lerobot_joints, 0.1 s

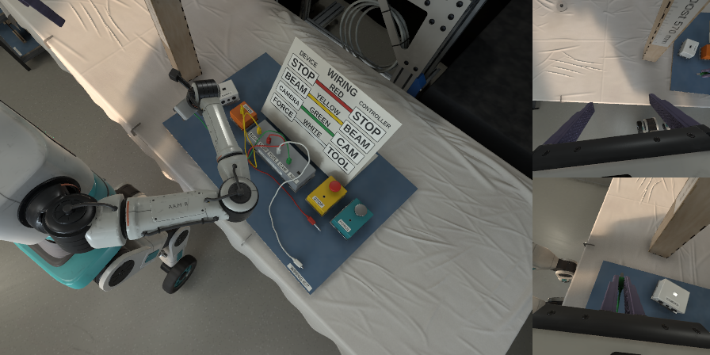R joints 71 45 -78 102 -86 60 -32, 477 -61 135, 7 57 -82, 99 -12 0, 13. L joints 116 72 -80 117 -79 105 -134, 408 336 365, 29 0 -96, 0 -100 0, 128. Torso joints 316. Base. Camera 153 -604 976, 30 20 -93, 56 -83 0
{"right_j1.pos": 70.7, "right_j2.pos": 44.7, "right_j3.pos": -78.2, "right_j4.pos": 101.8, "right_j5.pos": -86.1, "right_j6.pos": 60.0, "right_j7.pos": -32.0, "right_grip.pos": 10, "left_j1.pos": 115.6, "left_j2.pos": 72.3, "left_j3.pos": -80.1, "left_j4.pos": 116.7, "left_j5.pos": -79.4, "left_j6.pos": 104.9, "left_j7.pos": -133.9, "left_grip.pos": 100, "t1.pos": 315.8, "forward.pos": 0.0, "left.pos": 0.0, "turn_left.pos": 0.0}

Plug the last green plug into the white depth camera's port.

{"right_j1.pos": 77.2, "right_j2.pos": 38.1, "right_j3.pos": -78.6, "right_j4.pos": 93.9, "right_j5.pos": -83.3, "right_j6.pos": 70.9, "right_j7.pos": -37.3, "right_grip.pos": 0, "left_j1.pos": 115.6, "left_j2.pos": 72.3, "left_j3.pos": -80.1, "left_j4.pos": 116.7, "left_j5.pos": -79.3, "left_j6.pos": 104.8, "left_j7.pos": -133.9, "left_grip.pos": 100, "t1.pos": 315.8, "forward.pos": -0.2, "left.pos": 0.0, "turn_left.pos": 0.0}
